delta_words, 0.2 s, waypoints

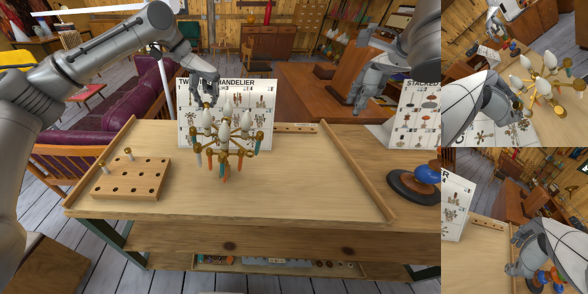R 361 220 408, 0 100 0, 46 0 89, 46, tips 13 19 134, 25 82 135, 7 82 135, -11 44 71. L -46 264 501, 0 100 0, -100 0 5, 9, tips 16 -32 134, 17 -67 135, 7 -48 70, -11 -46 62. Base. Camera 1332, 0 67 74, 100 0 0

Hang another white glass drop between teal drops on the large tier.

R right 0t500499500i500500500r500500499 L down 34 away 2 tipaway 0 close 9t500494499i501507498m500500500r500500499 B500500500
